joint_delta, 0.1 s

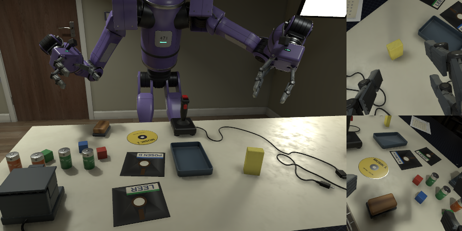R joints 10 28 48 125 -89 82 -55, 439 -348 205, 67 60 -44, 71 -69 14, 128. L joints 58 60 -5 89 -99 78 -15, 702 272 227, 42 -49 -77, -61 -77 16, 72. Torso joints 411. Camera 1379 -151 450, -91 15 -39, 15 99 3

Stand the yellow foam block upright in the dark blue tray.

R501501502500502500501501 L578460412461397505598500 T499
